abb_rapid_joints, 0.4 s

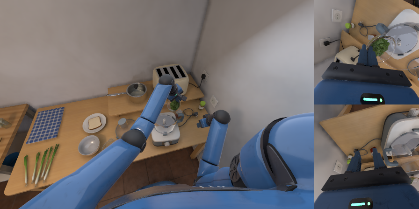R joints 36 -4 120 12 -99 -32, 409 -400 258, 34 0 -94, 1 100 0, 36. L joints -41 47 61 15 -84 58, 568 -280 369, 13 -45 -88, -24 85 -47, 6. Torso joints 842. Base. Camera 103 -20 981, 59 -15 -79, -25 -97 0
T_ROB_R: MoveAbsJ [36.0,-4.3,120.4,11.6,-99.2,-31.5], vmax, fine, tool0;
T_ROB_R: g_MoveTo 36.1;
T_ROB_L: MoveAbsJ [-40.7,47.1,60.5,14.9,-84.0,58.2], vmax, fine, tool0;
T_ROB_L: g_MoveTo 5.6;
Set_torso [842.0];
Set_base [0.0,0.0,0.0];

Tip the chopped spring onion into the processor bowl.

T_ROB_R: MoveAbsJ [36.0,-4.3,120.3,11.7,-99.2,-31.6], vmax, fine, tool0;
T_ROB_L: MoveAbsJ [-40.8,47.6,59.7,15.0,-83.3,57.7], vmax, fine, tool0;
T_ROB_L: g_MoveTo 5.1;
Set_base [-0.2,0.0,0.0];
